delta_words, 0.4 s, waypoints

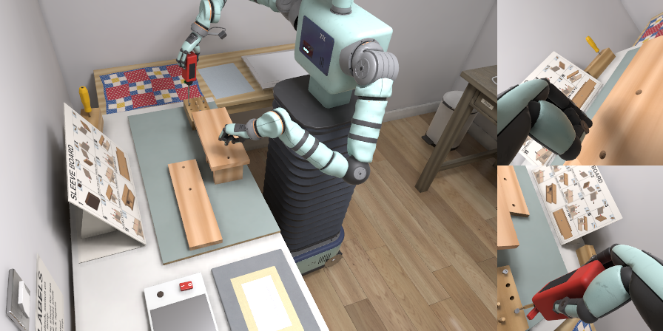R -185 756 1284, -10 99 5, -69 -3 -72, 34, tips 19 13 104, 15 61 105, 2 59 105. L -30 837 943, -32 94 14, 93 33 -13, 0, tips 18 -37 68, 14 -40 104, 5 -37 62. Base. Camera 1867, 3 70 71, 100 -5 0

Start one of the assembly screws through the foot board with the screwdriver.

R right 1 up 5 close 15t501550474i502467485m502481491 L right 0t500500500i500501500m500500500 B500500500
